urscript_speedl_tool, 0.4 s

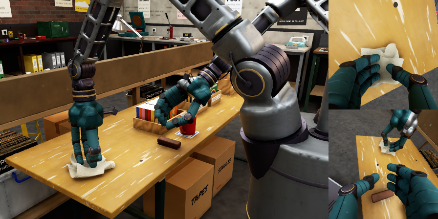R 16 435 1108, -68 64 -35, -63 -26 73, 25, tips 0 -28 232, 37 25 235, 0 25 234, -37 25 235. L -277 544 966, 5 99 -11, 47 -12 -87, 19, tips 0 25 231, 37 -23 234, 0 -23 234, -37 -23 234. Camera 580, 0 33 94, 100 -1 0

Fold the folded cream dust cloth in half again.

speedl(in_tool([0.000, 0.000, 0.000, 0.00, 0.00, 0.00]), a=5) # right
rq_move(224) # right
set_thumb([0.000, 0.000, 0.000]) # right
set_index([0.000, 0.000, 0.000]) # right
set_middle([0.000, 0.000, 0.000]) # right
set_ring([0.000, 0.000, 0.000]) # right
speedl(in_tool([-0.021, 0.016, 0.002, 0.01, 0.08, -0.69]), a=5) # left
rq_move(229) # left
set_thumb([0.000, 0.000, 0.000]) # left
set_index([0.000, 0.000, 0.000]) # left
set_middle([0.000, 0.000, 0.000]) # left
set_ring([0.000, 0.000, 0.000]) # left
